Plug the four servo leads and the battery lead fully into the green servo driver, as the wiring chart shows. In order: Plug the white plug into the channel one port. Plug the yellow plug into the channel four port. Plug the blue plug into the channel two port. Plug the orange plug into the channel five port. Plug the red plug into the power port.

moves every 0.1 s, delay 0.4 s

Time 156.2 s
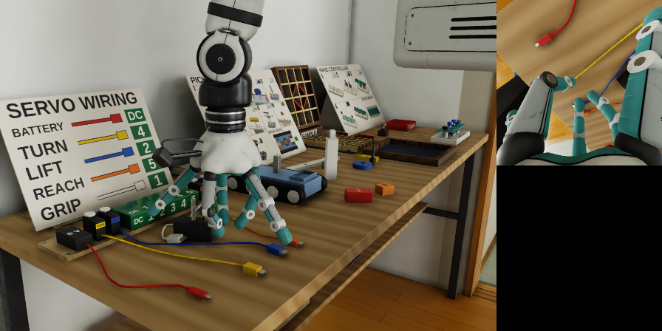C515 R493567411499600502544498590030t500477647i612464630m513519647r486518647l388463629e528408403

hold
hold
hold
hold
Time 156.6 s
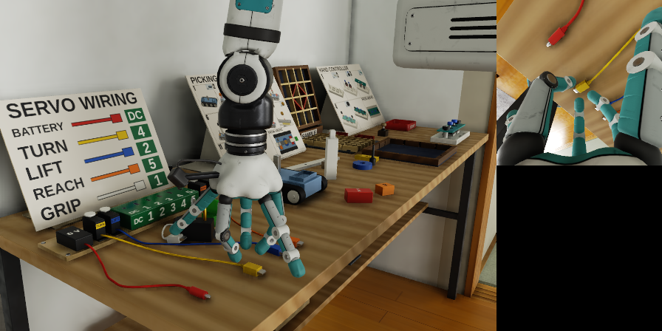C515 R501573403500600500560500580030t500477647i611464631m513519647r486518647l388463629e525411400

hold
R504505504500499500500
R507511508500497500500
R507513509
R505510506500498500500
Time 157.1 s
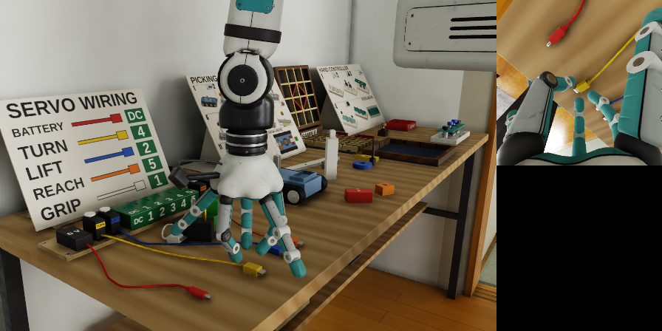C515 R501573403500600500560500580030t500477647i611464631m513519647r486518647l388463629e525412400

R503509503
R502508501
R501507500
R501506500
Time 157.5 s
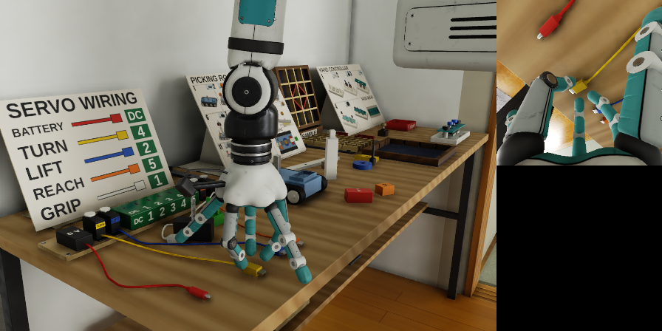C515 R503578406500600500558500582030t500477647i611464631m513519647r487518647l388463629e523415402

R501504500
hold
hold
Rt500503500m499497500r502497500
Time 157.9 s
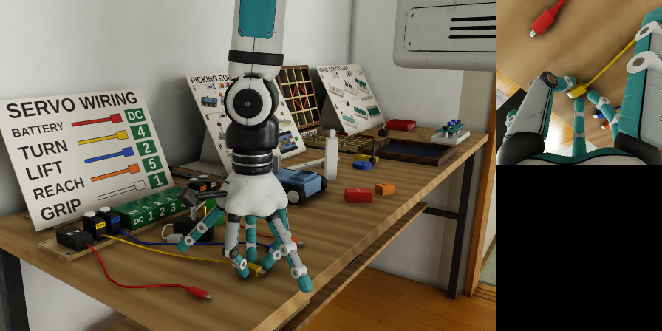C515 R503581406500600500557500582030t500477647i611464631m513519647r487518647l388463629e522418403

Rt500504500m498496500r503496500
Rt500505500
Rt500505500m497496500r503496500
Rt500504500m497496500r503496500
Rt500504500m497496500r503496500
Rt500499500m497496500r501500500
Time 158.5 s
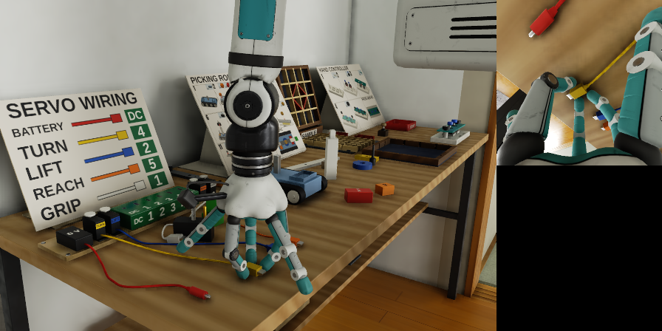C515 R503582406500600500557500582026t500480646i611464631m512517646r488517647l388463629e521419403

Rt500503499i501500499m499498499r501498499
Rt500506496i498500501m498497497r503496497l505502504
Ri495501504l506502505
Ri495502505m498496498l506502505
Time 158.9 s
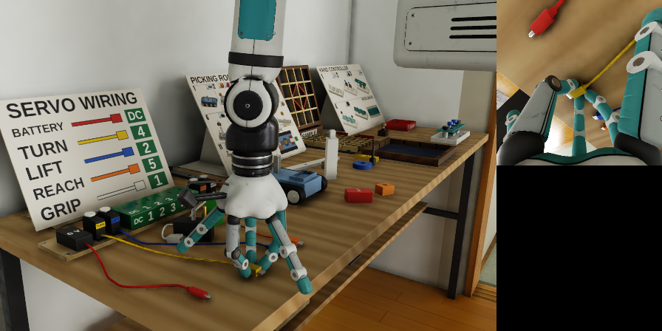C515 R503582406500600500557500582018t500484647i611464631m510514647r490514647l388463629e521419403

Rt500505498i496501503r502496498l506502505
Rl506502505
Ri498501501l506502504
Ri496501503r501496498l506502504
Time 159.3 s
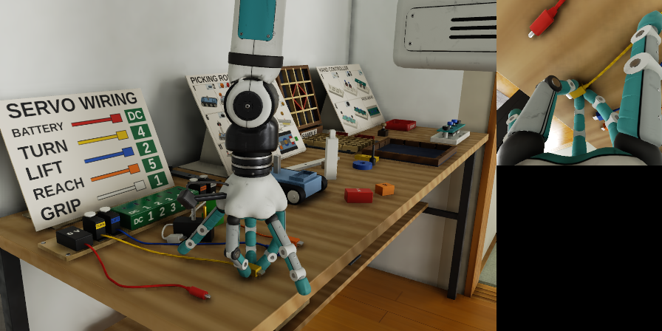C515 R503582406500600500557500582015t500485646i607465634m509513646r491513646l391465632e521419403

Rt500503499i499501501m499498499r501498499l501501501
Rt500499500i501499499m500499500r501500500l496499498
R502501500m500501500r500501500
Rm501501500r499501500
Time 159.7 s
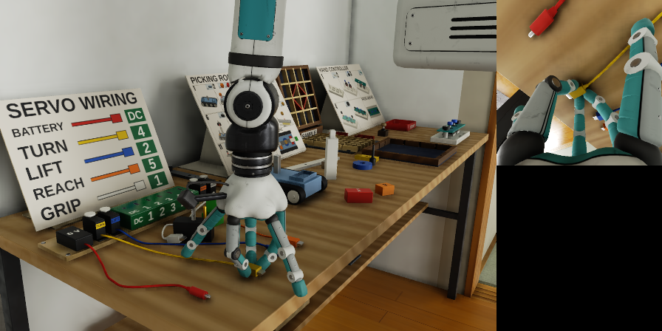C515 R503582406500600500557500582015t500485646i603466638m509513646r491513646l398467638e521419403

Rt500499500i501500499m501502500l499499499
Rt500498500r498501500l498499498
Rt500494500i501500500m504505500r496505500
Rt500492501i505498496m505506501r495506501l496499497
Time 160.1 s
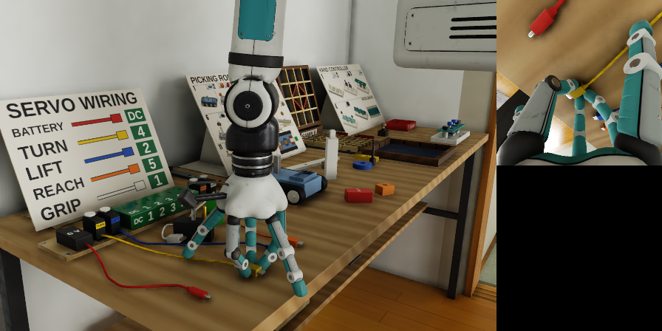C515 R503582406500600500557500582016t500484646i602466638m509513646r491513646l396466637e521419403

Rt500492501i507498494m505507501r494506501
Rt500493501m505506501r495505501
Rt500494501i508498493r496504501l496499497
Rt500497501i507498494m502502501r498502501l494498495
Rt500506498i505499496m497495498r503496498l496499496
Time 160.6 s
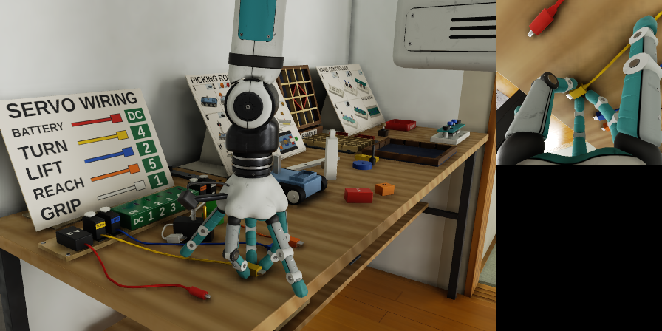C515 R503582406500600500557500582025t500480645i606465635m512517646r489517646l396466637e521419403

Rt500516493i499500501m491488494r509489494l500500499
Rt500524487i495502504m487482489r513482489l505501504
Rt500518489i492502506l506502505
Rt500509495i493502505m496492496r504492496l506502505
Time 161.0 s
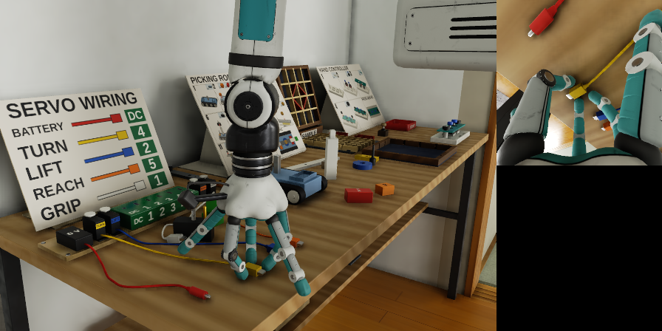C515 R503582406500600500557500582033t500475646i610464632m515520646r486519646l391465633e521419403

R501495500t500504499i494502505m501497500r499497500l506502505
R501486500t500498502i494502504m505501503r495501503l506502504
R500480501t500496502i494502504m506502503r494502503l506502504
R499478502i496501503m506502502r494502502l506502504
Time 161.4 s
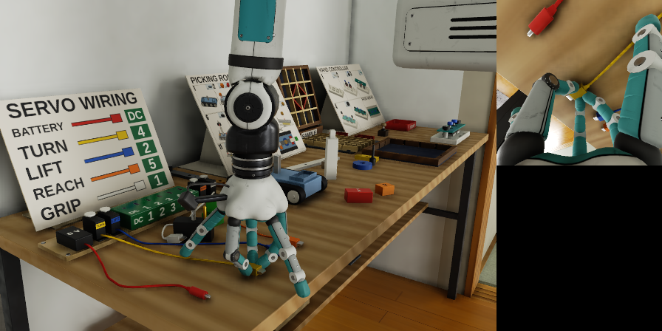C515 R503582406500600500557500582012t500486642i605466636m507512642r493512642l394465635e521419403

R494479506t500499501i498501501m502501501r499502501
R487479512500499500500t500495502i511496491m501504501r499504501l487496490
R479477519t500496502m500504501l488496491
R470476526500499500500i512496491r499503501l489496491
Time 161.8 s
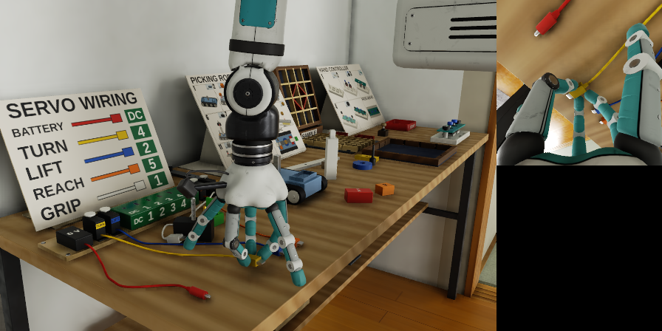C515 R503578407500600500557500582018t500483644i599468640m510514644r490513645l400468640e523415403

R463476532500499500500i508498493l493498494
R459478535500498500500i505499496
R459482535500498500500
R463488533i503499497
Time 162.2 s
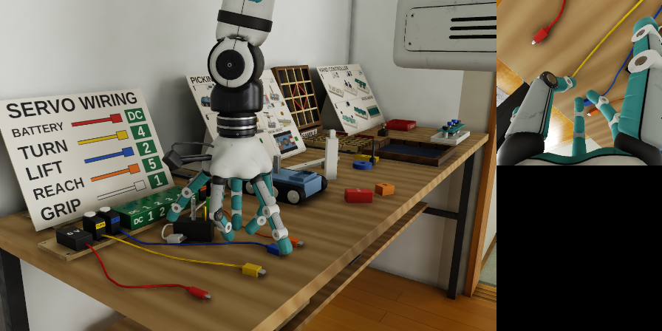C515 R496567413500600500556500583027t500478646i606465634m513517646r487517646l393465634e528409405

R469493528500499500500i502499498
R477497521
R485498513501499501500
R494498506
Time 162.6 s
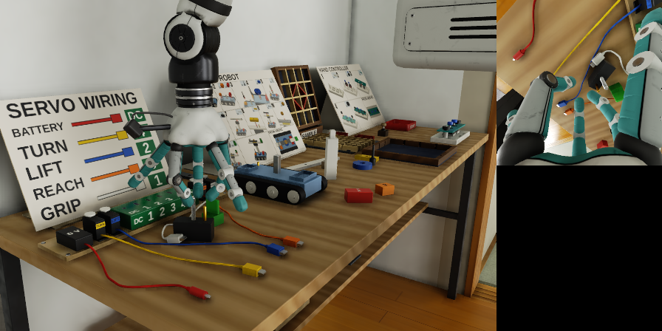C515 R478559428500600500554500584029t500478646i611464631m513518646r487518646l388464630e529409411

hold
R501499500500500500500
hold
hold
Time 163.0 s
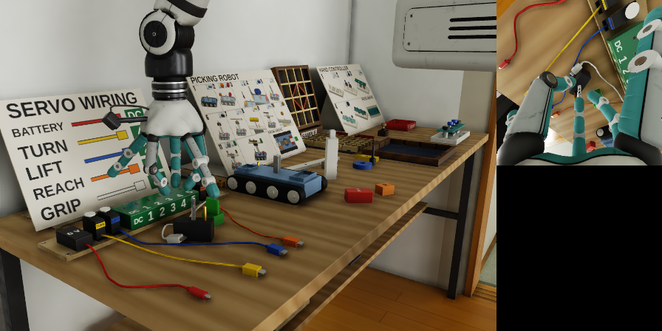C515 R469558436500600500553500585029t500477646i613463629m513518646r487518646l388464630e527414415

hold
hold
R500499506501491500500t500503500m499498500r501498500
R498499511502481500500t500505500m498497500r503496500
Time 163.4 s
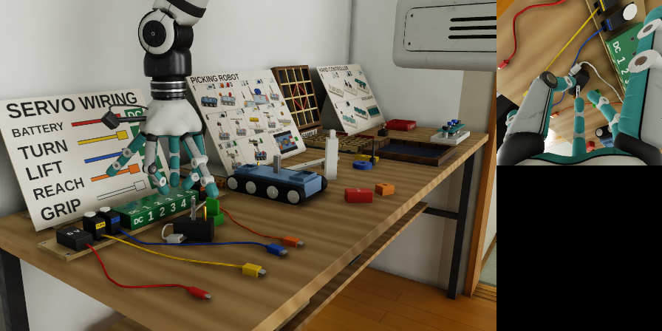C515 R469558436500600500553500585029t500477646i613463629m513518646r487518646l388464630e527414415

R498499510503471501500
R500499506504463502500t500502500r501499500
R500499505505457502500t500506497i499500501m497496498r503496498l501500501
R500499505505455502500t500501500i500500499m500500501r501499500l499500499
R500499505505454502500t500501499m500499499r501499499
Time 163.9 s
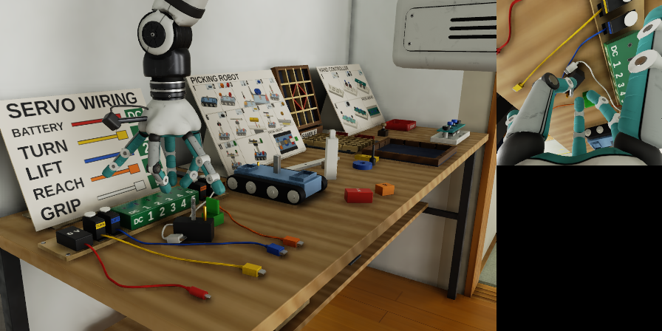C515 R468558438500600501541498591026t500480647i613463629m512517646r488517647l388464630e527415416

R500499505505454502500t500505497i498501501m497496497r503495497l503501502
R500499506505455502500t500499501i502499498m500500501r500500501l500499500
R501499506504457502500t500501500i503499497m499499500r500499500
R500501506504460502500t500504498i502499498m498497498r502497498l503501503
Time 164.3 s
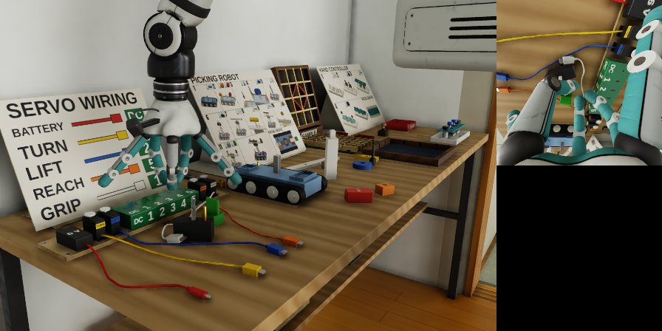C515 R467558441494600507474492596017t500485645i612464630m510514646r490513646l388464630e528414416

R500503506504462502500t500498501i505499496m500500501r499502501l500500499
R500511507503470502500i504499496l499500499
R499521509502481502500t500495503i504499496
R500526507501489501500i504499496
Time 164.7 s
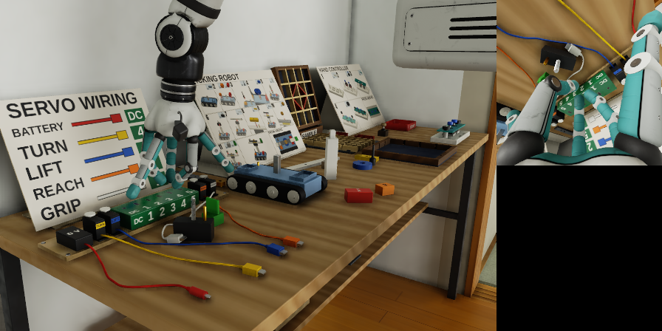C515 R467559443487599508426486566015t500485645i609464633m510513646r491512646l388463629e529413417

R500524504
R501521501i504499496
R501519500500500500500
R501514500i504499496
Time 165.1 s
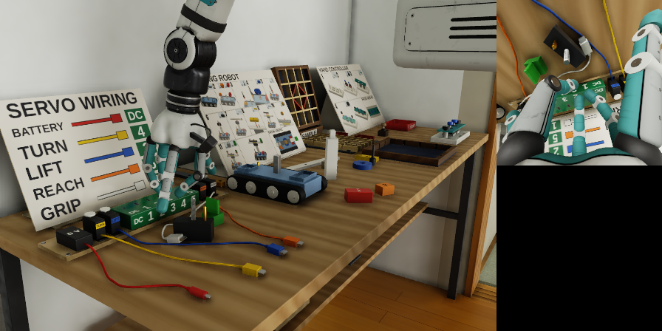C515 R466564446482598505406481528017t500484646i610464632m510513647r491513646l387463629e528416421

R501506500
hold
hold
hold
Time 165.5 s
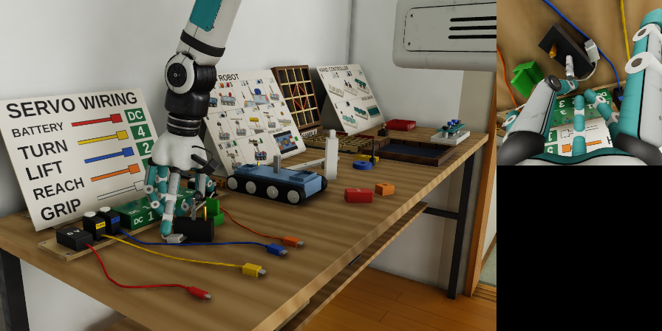C515 R466574447482598505405481524018t500483647i610464631m510513647r490514646l387463629e525424423

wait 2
R501502500
R501506500
R502507500
R501507500
R501507500
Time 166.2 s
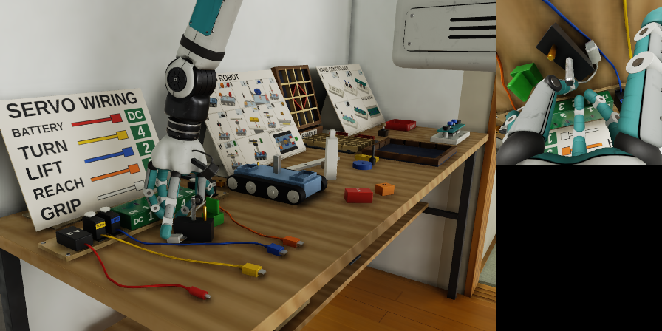C515 R466576448482598505405481524018t500483647i611464631m510513647r490514647l387463629e524426423

R501506499
R502503499
R501500500
R501499500
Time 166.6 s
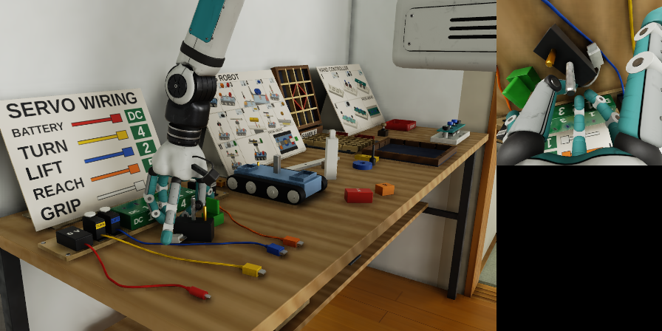C515 R466579448482598505405481524018t500483647i611464631m510513647r490514647l387463629e523428424

hold
Rt500502500i501499498m499498500r501499500
Rt500505500m497496500r503496500
Rt500505500m497496500
Rt500505500m497495500r503496500
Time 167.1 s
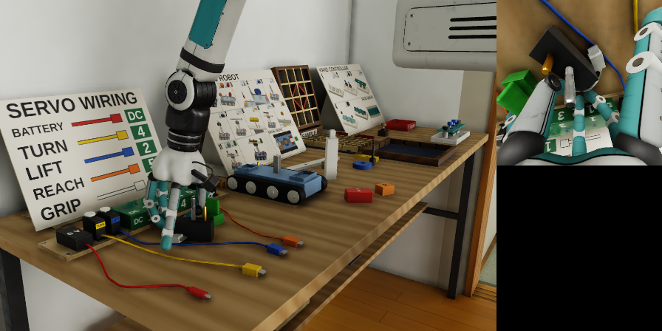C515 R466581447482598505405481524018t500483647i611464631m510513647r490514647l387463629e523430424

Rt500505500m496495500r503495500
Rt500505500
Rt500506499m495494501r504495499
Rt500506499m494493500r505494501
Rt500507499m494493499r505494501
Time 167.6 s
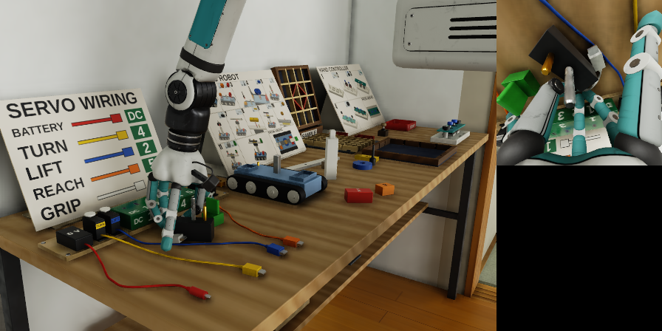C515 R466581447482598505405481524010t500487647i609465633m508510647r492511647l387463629e523430424

Rt500508500m494493497r506493499
Rt500506498r506494497
Rt500509495i504499496m493493496l501500501
Rt500512492i502500498m491489494r508490494l505502504
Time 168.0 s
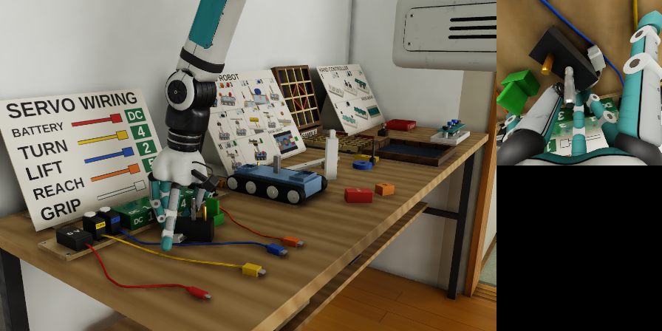C515 R466581447482598505405481524003t500491648i609465633m506507651r493507649l387463629e523430424

Rt500516490i498501502m489488492r510488492l506502505
Rt500516491i496501504r510489493l506502505
Ri495501504l506502505
Ri495501504l506502505
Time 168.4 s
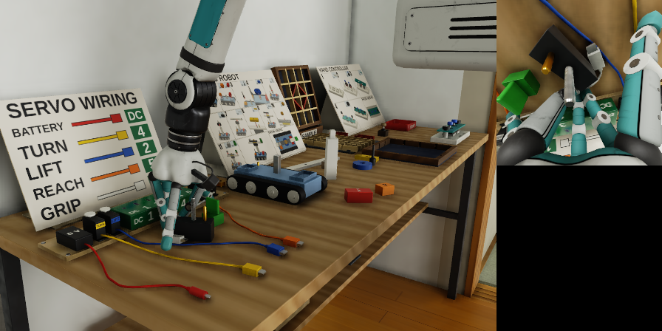C515 R466581447482598505405481524001t500491650i609465633m506506651r494506651l387463629e523430424

Ri495502503l506502505
Ri497501502l506502504
Ri498501502l506502504
R501494500i495502503l506502504
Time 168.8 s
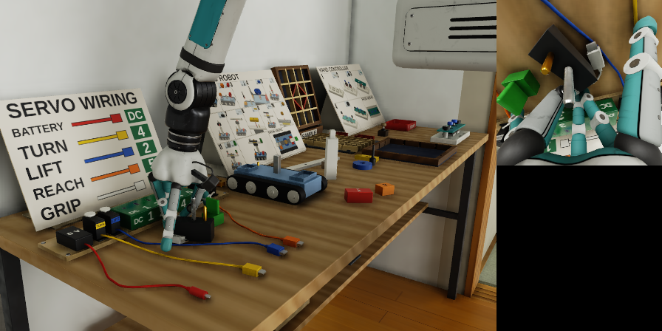C515 R466581447482598505405481524000t500491650i604466637m505503650r494505651l393465634e523430424

R500490501i497501502l507502504
R500487501i499500500
R501487501i505498497
R500487501l503501501
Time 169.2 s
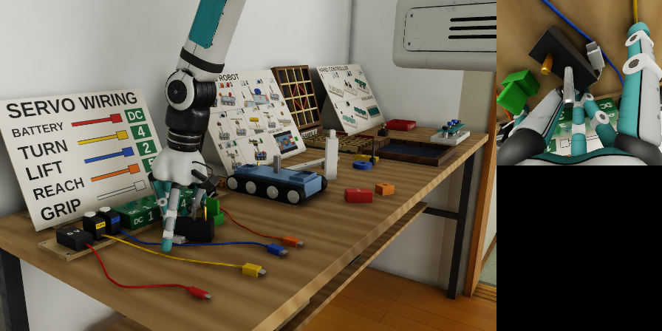C515 R466581447482598505405481524000t500491650i600468640m505503650r494505651l400467639e523430424

R500488501l503501501
R500492500l503501501
hold
R501499500
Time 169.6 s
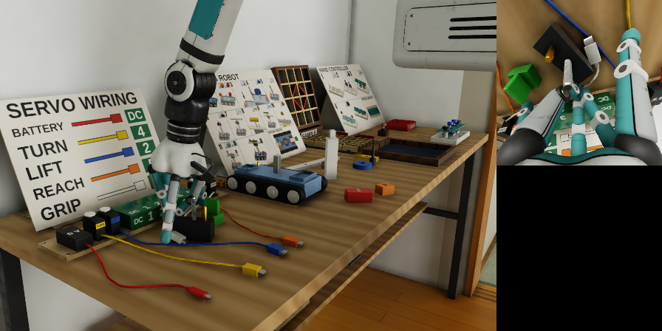C515 R465576448482598505405481524000t500491650i594469644m505503650r494505651l407470644e524427423

hold
hold
R500491503499502499500
R499484506499503497500
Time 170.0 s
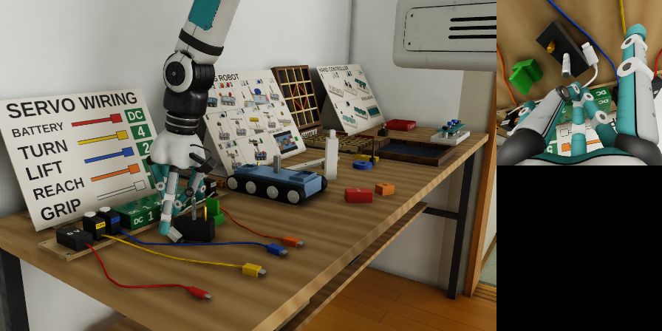C515 R465573448482598505405481524000t500491650i598468641m505503650r495505651l411471645e525424423

R499480507499503496500
R501480507499503496500
R503478508499502495500
R505477508499501495500
R505477509499499496500
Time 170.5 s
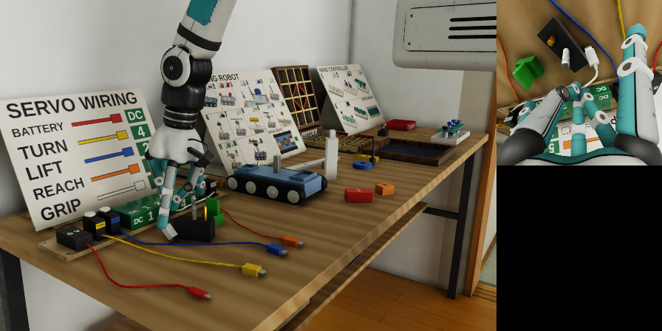C515 R464570449484599504405483526000t500491650i598468641m505503650r495505651l411471645e526423423

R506478509498498496500
R508478511498498496500
R510478513499497496500
R512479515499495496500
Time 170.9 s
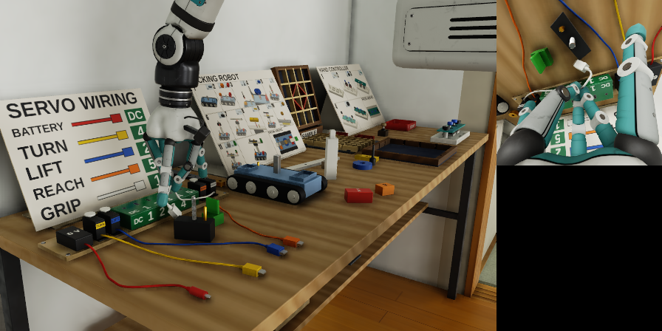C515 R465561452491600503405490529000t500491650i598468641m505503650r495505651l411471645e528418423

R514480516499493497500
R517483518500491498500
R519484518500488498500
R522487519500485499500
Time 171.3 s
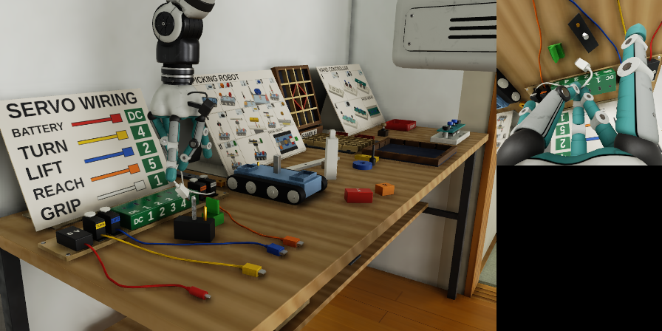C515 R468552457496600501404496526000t500491650i598468641m505503650r495505651l411471645e532414425

R523489519500483500500
R526494517500482500500
R527497514500480500500
R528501511500478500500
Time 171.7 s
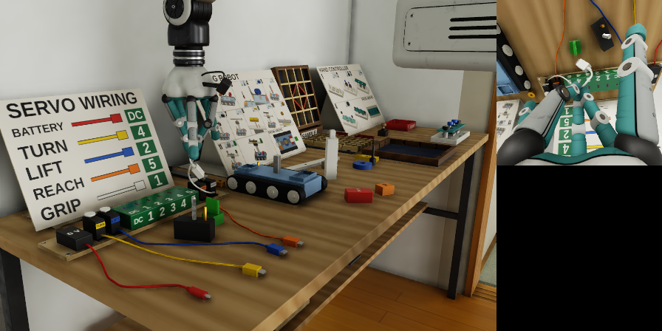C515 R475545464500600500401500513000t500491650i598468641m505503650r495505651l411471645e536410427

R529502509501477500500
R529505506501477500500
R528507502500478499500
R526509498500480499500
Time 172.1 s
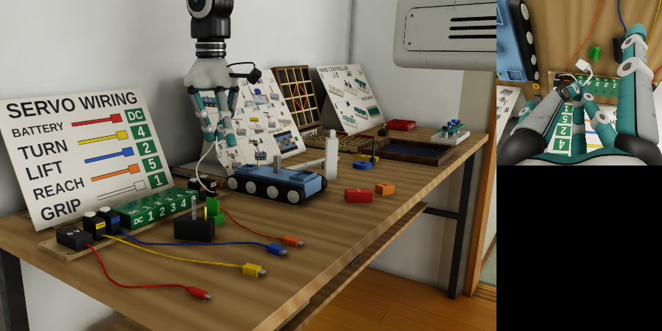C515 R485543472500600500401500485000t500491650i598468641m505503650r494505651l411471645e542406431

R524510495500482500500
R522510493500484500500m491491494
R519508493500487500500
R512505495500492500500
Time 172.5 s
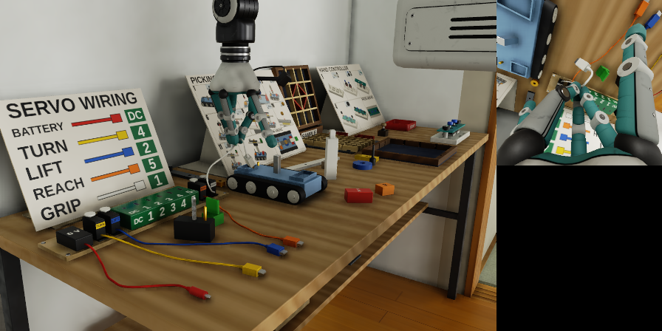C515 R497545474500600500411500454000t500491650i598468641m505503650r494505651l411471645e546403433

hold
hold
hold
hold
